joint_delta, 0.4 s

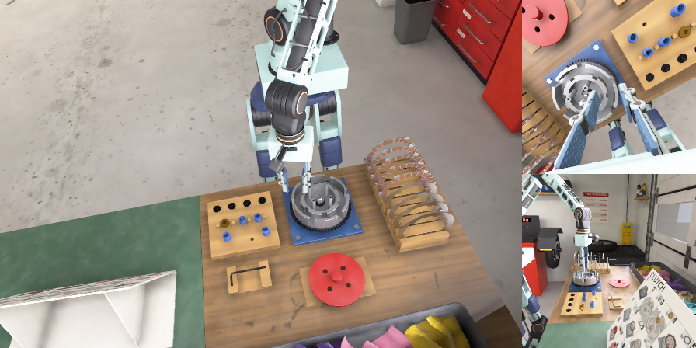R joints -31 33 -51 114 34 49 -21, 460 -73 148, 0 0 -100, -30 -96 0, 37. Torso joints 430. Base. Camera 1023 -134 903, -63 -2 -77, 13 98 -13

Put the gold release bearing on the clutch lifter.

R598557460452553541606500 B500500500
